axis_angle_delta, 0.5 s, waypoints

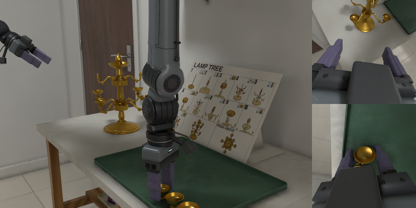R -84 -412 28, 0 0 -100, 99 -17 0, 52. L 309 238 275, 24 -77 -59, -95 -30 0, 94. Base. Camera -828 -702 450, 90 36 -25, 37 -93 -2

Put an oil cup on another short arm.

right position: 0.0 0.0 0.6; rotation: -0.97 0.20 0.11 0.1; gripper: 3.4
base: 0.0 0.0 0.0
